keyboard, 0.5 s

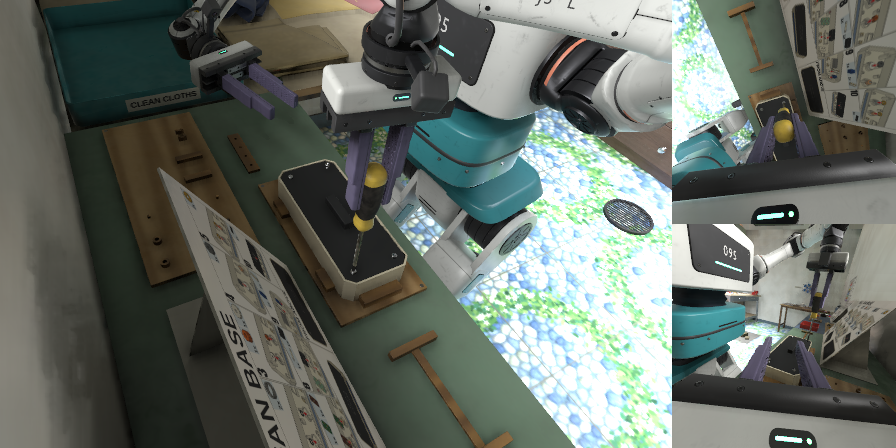R -59 439 668, 74 7 -67, -67 0 -74, 44. L 74 374 391, 0 100 1, -94 0 -33, 29. Base. Camera 583, 7 74 67, 100 -9 0

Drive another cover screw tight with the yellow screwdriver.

R> x1 L> f4 x28
